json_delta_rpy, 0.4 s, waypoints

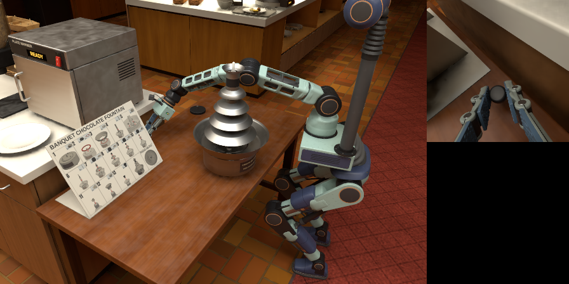R 815 216 49, 45 52 -72, 76 -65 0, 26. Base. Camera 57 1439 923, 27 -80 -54, -95 -33 1

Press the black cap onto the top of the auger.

{"arm": {"position": {"x": -52.1, "y": -35.0, "z": 127.5}, "rotation": {"roll": 0.1, "pitch": -0.4, "yaw": 3.9}, "grip": 0.09}, "base": {"forward": -0.1, "left": 0.1, "turn_left": 0.0}}
